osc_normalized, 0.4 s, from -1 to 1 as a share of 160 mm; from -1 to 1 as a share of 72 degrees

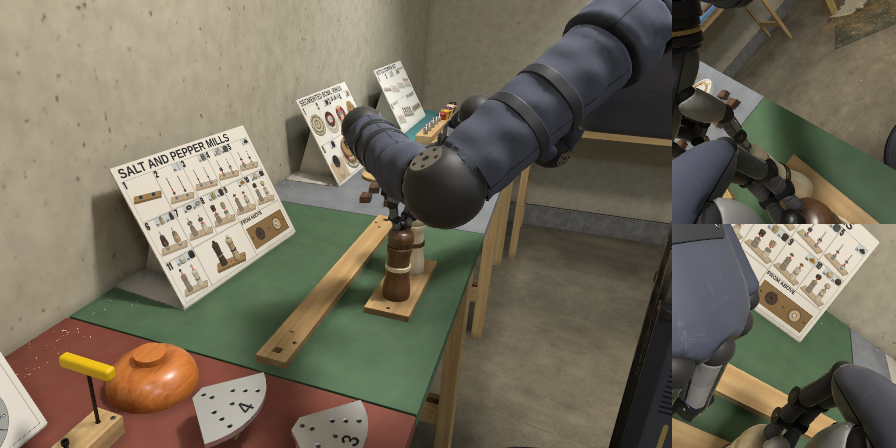R 404 -28 175, 1 0 -100, 99 -11 1, 11, tips 14 32 124, 24 57 126, 7 58 125, -10 42 56, -22 41 51. L 398 92 176, 0 0 -100, 31 95 0, 12, tips 16 -33 124, 24 -61 126, 7 -59 125, -10 -42 56, -22 -41 51. Base. Camera 120 1014 579, 38 -84 -39, -91 -41 2

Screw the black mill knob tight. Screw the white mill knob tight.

[0.001, 0.003, -0.003, 0.001, -0.001, 0.017, 1.00, -0.018, -0.085, 0.026, 0.012, 0.055, 0.020, 0.004, 0.032, 0.016, -0.001, -0.002, -0.001, 0.000, 0.000, 0.000, -0.001, -0.001, -0.008, 0.000, 0.000, 0.011, 0.80, 0.005, 0.062, 0.020, 0.007, -0.039, 0.013, 0.001, -0.021, 0.009, 0.000, 0.000, 0.000, 0.000, 0.000, 0.000, 0.000, 0.000, 0.000]
